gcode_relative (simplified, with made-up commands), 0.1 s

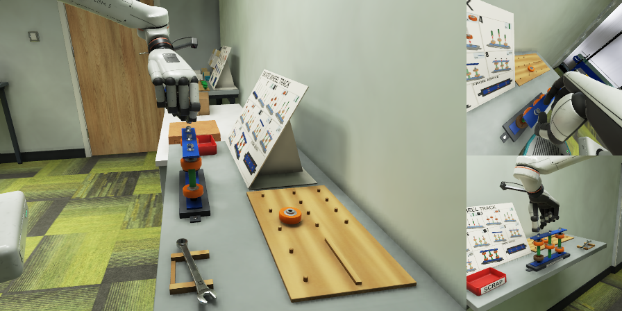R 594 24 971, -1 -6 -100, 2 -100 6, 10, tips 25 44 155, 25 89 156, 9 61 105, -14 57 94, -30 56 85. Base. Camera 313 -785 1192, 43 83 -35, 88 -47 -2

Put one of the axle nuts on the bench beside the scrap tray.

G91 G1 X0.2 Y-0.3 Z-0.4 A0.0 B0.0 C0.3 S9.9
